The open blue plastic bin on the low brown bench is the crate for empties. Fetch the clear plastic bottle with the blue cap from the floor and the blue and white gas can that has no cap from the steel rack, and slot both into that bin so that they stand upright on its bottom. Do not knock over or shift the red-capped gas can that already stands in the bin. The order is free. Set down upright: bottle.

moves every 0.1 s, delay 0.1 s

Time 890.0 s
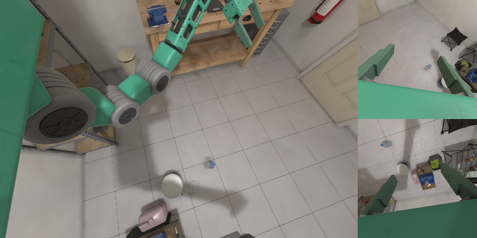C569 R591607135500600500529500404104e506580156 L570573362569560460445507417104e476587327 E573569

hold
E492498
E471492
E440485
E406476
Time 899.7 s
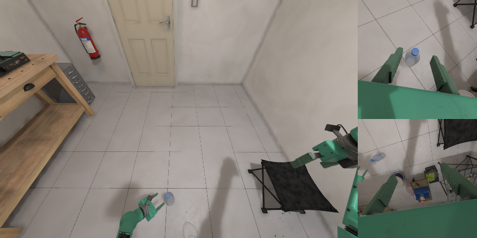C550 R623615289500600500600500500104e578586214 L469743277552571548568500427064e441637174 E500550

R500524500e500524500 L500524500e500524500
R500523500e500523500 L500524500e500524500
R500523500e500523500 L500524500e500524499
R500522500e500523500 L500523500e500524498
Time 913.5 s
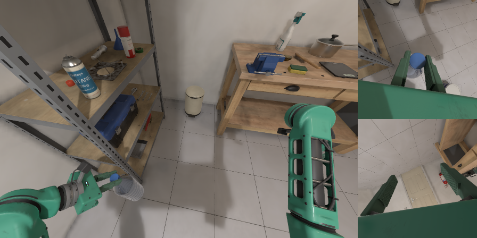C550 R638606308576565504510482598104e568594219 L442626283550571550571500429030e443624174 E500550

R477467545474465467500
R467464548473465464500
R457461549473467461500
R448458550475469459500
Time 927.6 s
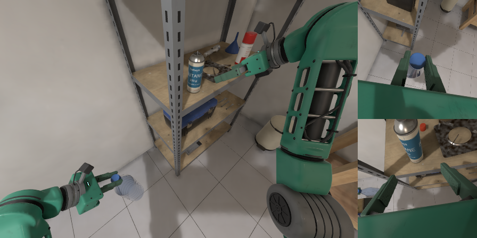C550 R543558355449567554573500569104e567581253 L442627283550571550571500429030e443626174 E500550

R477501519
R474502523
R476502522
R483502517
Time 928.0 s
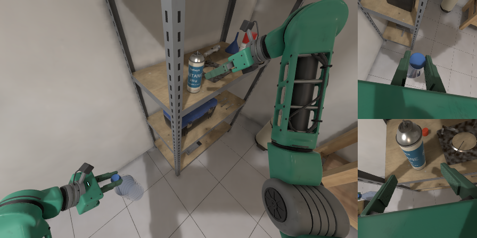C550 R534558362449567554573500569104e563577255 L442627283550571550571500429030e443626174 E500550

R491501509
hold
hold
hold
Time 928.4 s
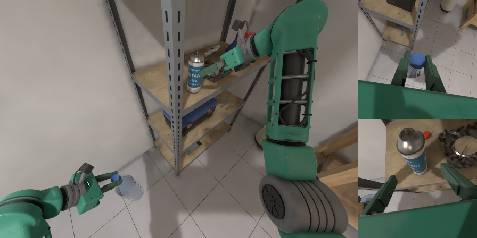C550 R530559366449567554573500569104e561574257 L442628283550571550571500429030e443626174 E500550

R493501508
R486502516
R476503525
R473503529
R473504528
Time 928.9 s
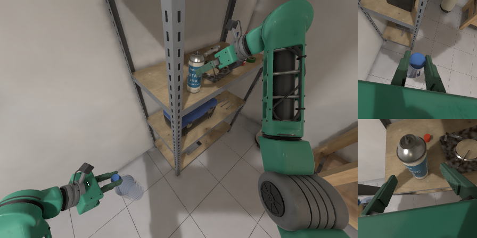C550 R526559371449567554573500569104e558570259 L442628283550571550571500429030e443626174 E500550

R479503523
R485502517
R490501512
R494501506
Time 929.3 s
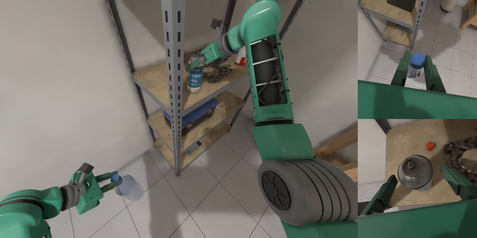C550 R517561380449567554573500569104e554558261 L442628283550571550571500429030e443626174 E500550

hold
hold
hold
R500500501501500500460
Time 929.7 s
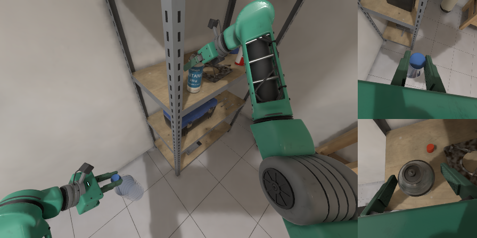C550 R515561382449567554573500569104e553556261 L442628283550571550571500429030e443626174 E500550

R500500501501500500460
R500500500500500500460
hold
hold
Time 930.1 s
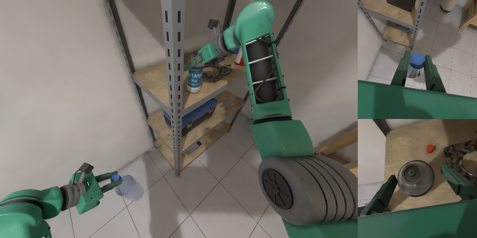C550 R515561382449566555573500569103e553557261 L442628283550571550571500429030e443626174 E500550

R500500500500500500461
hold
hold
hold
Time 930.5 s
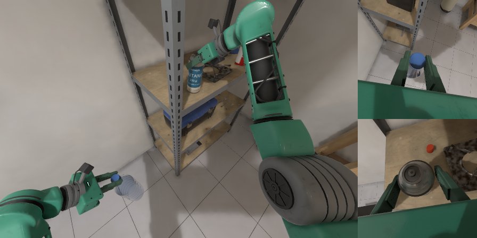C550 R515561382449567554573500569071e553557261 L442628283550571550571500429030e443626174 E500550

hold
hold
hold
hold
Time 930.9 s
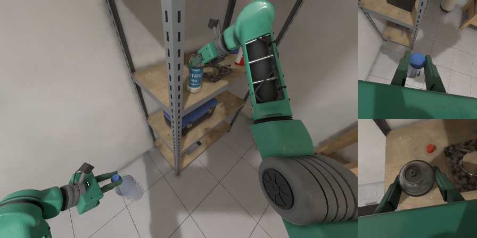C550 R515561382449567554573500569067e553557261 L442628283550571550571500429030e443626174 E500550

hold
R501494499
R504488497
R510485490
R516489483
R525496473499499500500
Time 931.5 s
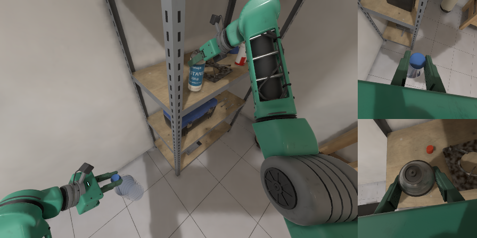C550 R517557380449566555573500569067e554556261 L442627283550571550571500429030e443626174 E500550

R532498466
R538500461
R539501459
R538503457
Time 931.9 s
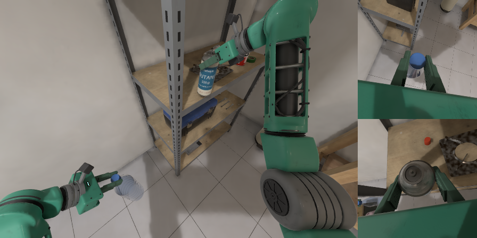C550 R528556368449567554573500569067e560570258 L442627283550571550571500429030e443626174 E500550

R536507457499500500500
R531515456499501500500
R526523455499502500500e512542477 Le500499500
R519530455499502500500
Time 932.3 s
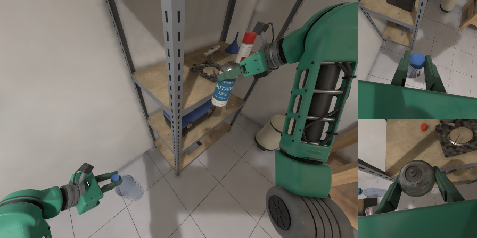C550 R542558351449566555573500568067e567583250 L442627283550571550571500429030e443626174 E500550

R515533456500502500500
R513535457499503500500
R513535457499503500500
R513536457499502500500
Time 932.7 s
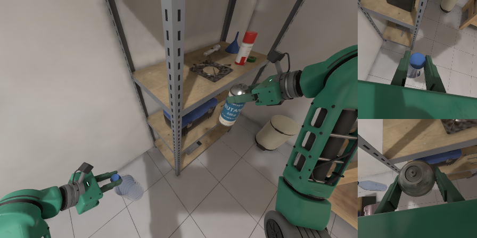C550 R549570334451566557576500565067e569600238 L442627283550571550571500429030e443625174 E500550

R513536457499502500500
R513536457499503500500
R513535457500503500500
R513536457500503500500
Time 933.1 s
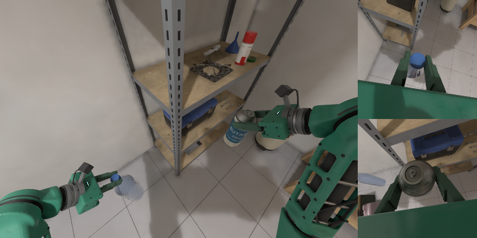C550 R554583317454567559578500562067e569615222 L442627283550571550571500429030e443626174 E500550

R513536457499502500500
R513537456499502500500
R513537457499503500500
R513536457499503500500
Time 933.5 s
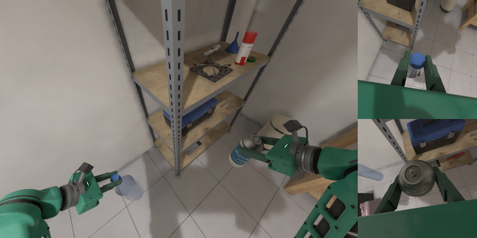C550 R559597300456566560581500559067e566626202 L442627283550571550571500429030e443626174 E500550

R513536456499503500500
R513536456500503500500
R513535458500503500500
R511531464
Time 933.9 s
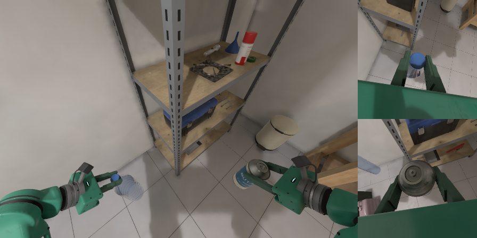C550 R565611283459567562583500555067e559632181 L442627283550571550571500429030e443626174 E500550

R508523472499502500500
R505513484
R502505494
hold
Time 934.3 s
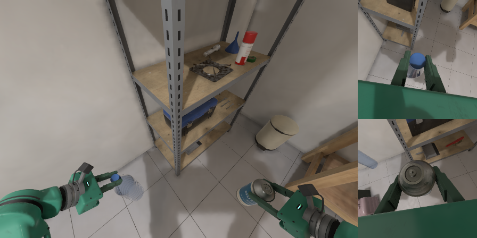C550 R568621272461567563585500553067e549632167 L442627283550571550571500429030e443626174 E500550

hold
hold
B499501501
Re500503500 B496503503
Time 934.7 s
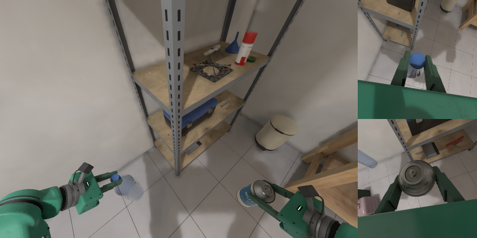C550 R568621271461567563585500553067e549632167 L442627283550571550571500429030e443626174 E500550

B491506507
B485510512
B480514517
B475517520
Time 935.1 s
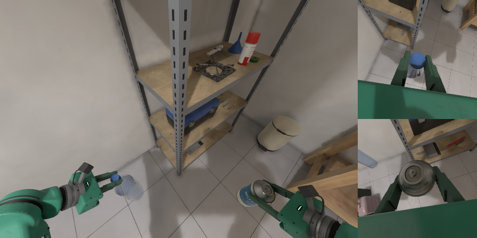C550 R568621272461567563585500553067e549632167 L442627283550571550571500429030e443626173 E500550

B469520524
B464523529
B460526532
B456529535
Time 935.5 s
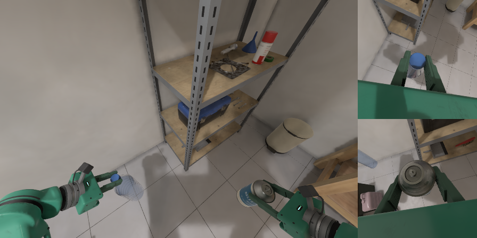C550 R568621272461567563585500553067e549632167 L442627283550571550571500429030e443626174 E500550

B451531539
B448533542
B445535530
B443538511
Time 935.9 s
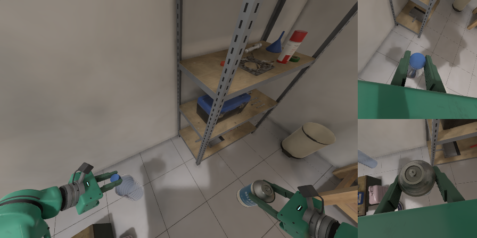C550 R568621272461567563585500553067e549632167 L442627283550571550571500429030e443626174 E500550

R500500499501500500500 B442540499
B440542499
R500500500 B439542500
B438543500
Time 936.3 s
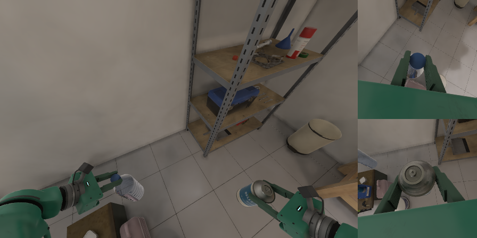C550 R568621271461567563585500553067e549632166 L442627283550571550571500429030e443626174 E500550

B439543500
B439542500
B440541500
B441540500
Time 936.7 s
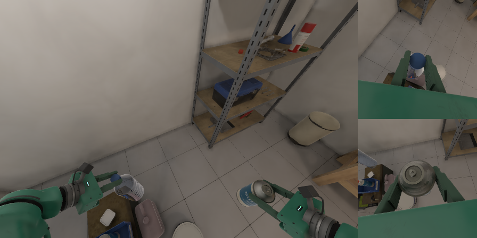C550 R568621272461567564585500553067e549632167 L442627283550571550571500429030e443626174 E500550

B442540500
B445538500
B448536500
B451534500
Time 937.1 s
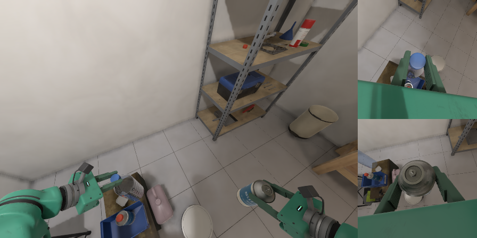C550 R568621271461567563585500553067e549632167 L442627283550571550571500429030e443625174 E500550

B455532500
B458529500
B462526500
B467523500
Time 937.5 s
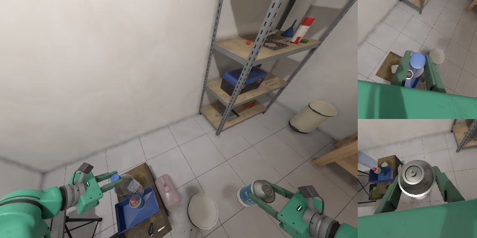C550 R568621271461567563585500553067e549632167 L442627283550571550571500429030e443625174 E500550

B473519500
B478516500
B482512500
B487508500
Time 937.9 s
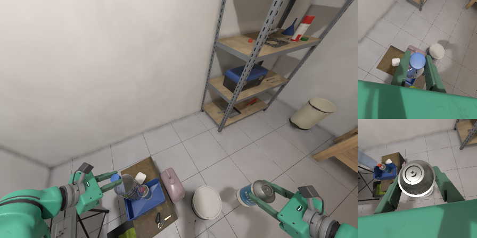C550 R568621271461567563585500553067e549632167 L442627283550571550571500429030e443625174 E500550

B493505500
hold
hold
hold
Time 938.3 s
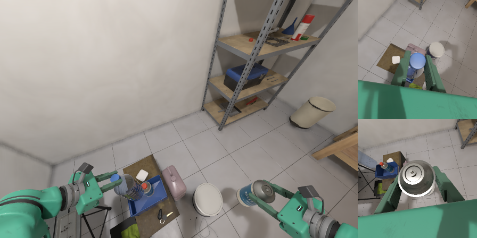C550 R568621271461567563585500553067e549632167 L442627283550571550571500429030e443625174 E500550

hold
hold
hold
hold
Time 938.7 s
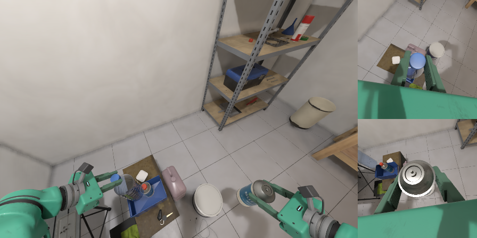C550 R568621271461567563585500553067e549632167 L442627283550571550571500429030e443626174 E500550

hold
hold
R491505500500498500500 L497505493
R481510501500496500500 L493510487
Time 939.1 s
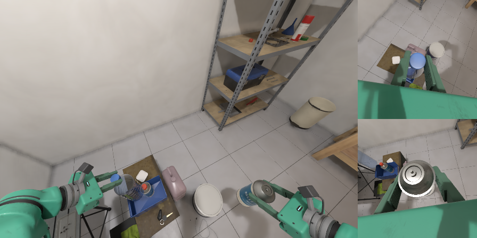C550 R568621272461566563585500553067e549632167 L442627283550571550571500429030e443626174 E500550

R471516501500494500500 L491514483
R466519501500493500500 L492512484
R469517501500493500500 L496508491
R477513501500495500500
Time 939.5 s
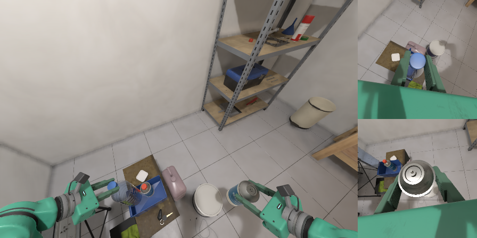C550 R557627272456567560580499560067e549632161 L439632276550571550571500429030e447625169 E500550

R487507501500497501500 L500500501
hold
hold
hold
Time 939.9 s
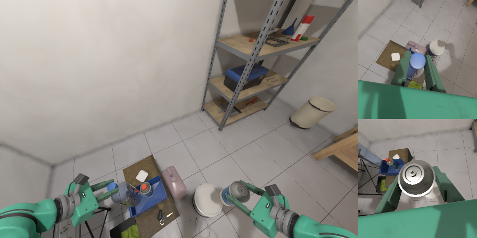C550 R552630272453566558578500563067e549631158 L439632276550571550571500429030e447625168 E500550

R489506500500498500500 L498505494500498500500
R475513500500496500500 L496512490500497499500
R461521499500494500500 L497525490500497499500
R453525498501493500500 L498533494
R448528499500492500500 L500534498
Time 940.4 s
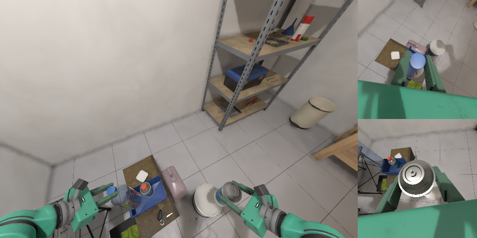C550 R544634272451567556575500566067e551631154 L438637274549571551573500431030e450625164 E500550

R449528499500492500500 L500528500
R458522499500494500500 L500520501
R468516499501495500500 L500514501
R482509499 L500508500
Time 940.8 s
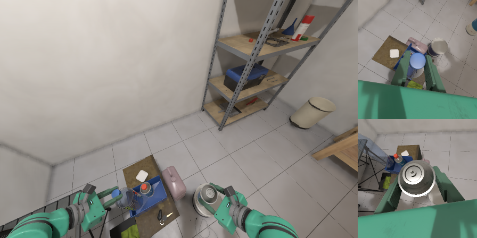C550 R525645272446567551568500573067e558630149 L438648273549571552573500432030e452626160 E500550

hold
hold
hold
hold
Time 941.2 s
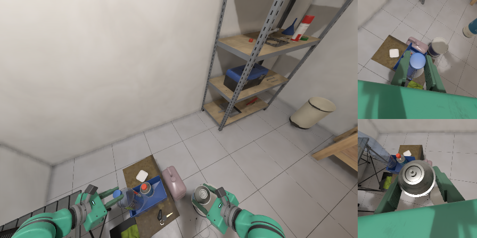C550 R520647272444566550566499575067e560630149 L438650273549571552573500432030e452626160 E500550

hold
R500499501
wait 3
L501506500
L502513500
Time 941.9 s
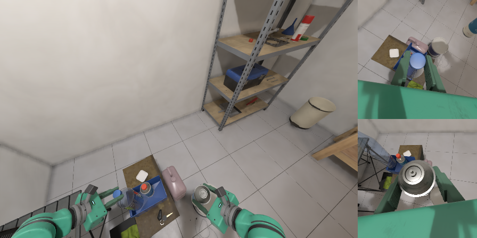C550 R520647272444566550566499575067e560630149 L438650273549571552573500432030e452626160 E500550

L502522499
L501527500501500500500
L500535500
L499540500
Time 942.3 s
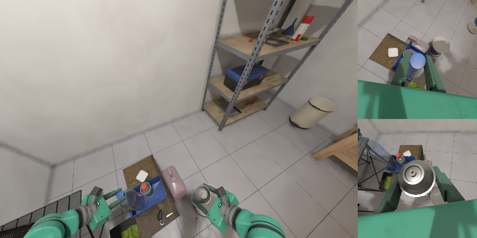C550 R520647272444566550566499575067e560630149 L438659273549570552573500431030e453627158 E500550

L500542500
L500542500
L500538500
L499532500
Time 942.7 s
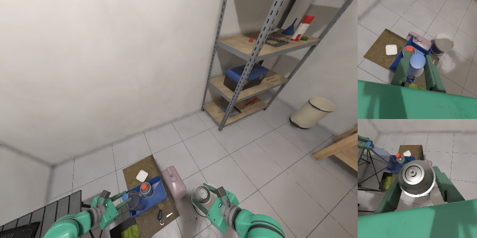C550 R520647272444566550566499575067e560630149 L438676273549570552573500431030e453628158 E500550

L500524500
L500517500
L500512500
L500509500
